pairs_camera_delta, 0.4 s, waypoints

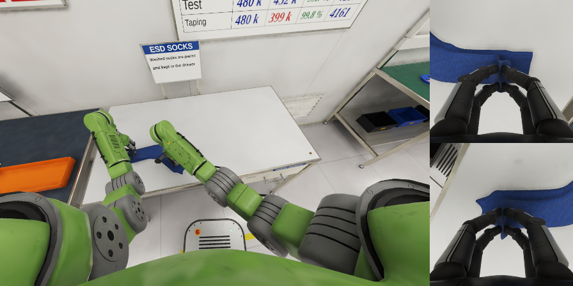R -202 96 768, 0 55 83, -80 -50 33, 0, tips 18 -4 147, 18 11 147, -18 10 147, -18 -6 147. L -472 50 795, 0 55 83, -95 26 -17, 0, tips 18 4 147, 18 -12 148, -18 -8 147, -18 7 147. Base. Camera 1541, 0 -55 -83

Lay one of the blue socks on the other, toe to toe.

R: position x=+2 y=+2 z=-1 grip=+46 thumb thumb_x=+0 thumb_y=-45 thumb_z=+5 index index_x=+0 index_y=+37 index_z=+5 middle middle_x=+0 middle_y=+38 middle_z=+5 ring ring_x=+0 ring_y=-42 ring_z=+5 | L: position x=-2 y=+0 z=+0 rotation rx=+0.2 ry=-0.2 rz=+0.1 thumb thumb_x=+0 thumb_y=+8 thumb_z=-2 index index_x=+0 index_y=+1 index_z=-4 middle middle_x=+0 middle_y=-3 middle_z=-3 ring ring_x=+0 ring_y=+4 ring_z=-3 | base forward=+0 left=+0 turn_left=+0.0
